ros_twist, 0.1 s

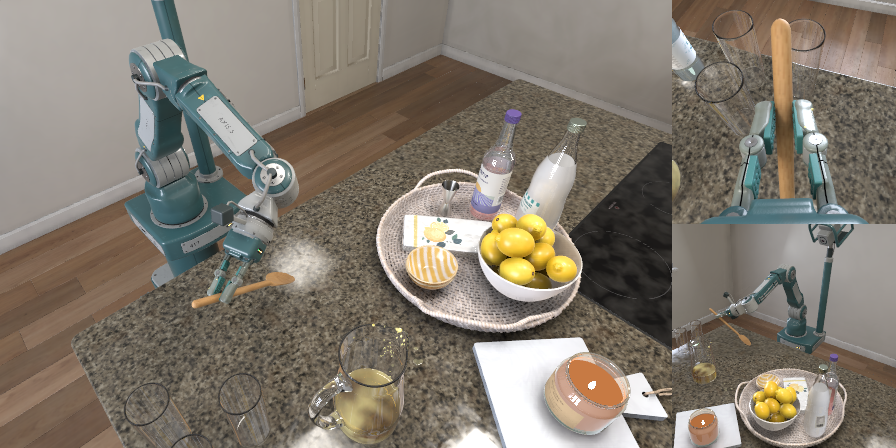R 612 -172 234, 29 -85 -44, -95 -32 0, 11. Base. Camera 1030 -324 776, -52 50 -70, 70 71 -1

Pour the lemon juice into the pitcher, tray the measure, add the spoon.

twist: {linear: {x: 0.010, y: 0.045, z: 0.142}, angular: {x: -0.56, y: -0.22, z: 0.19}}
gripper: {position: 0.000}
cmd_vel: {linear: {x: 0.000, y: 0.000}, angular: {z: 0.00}}
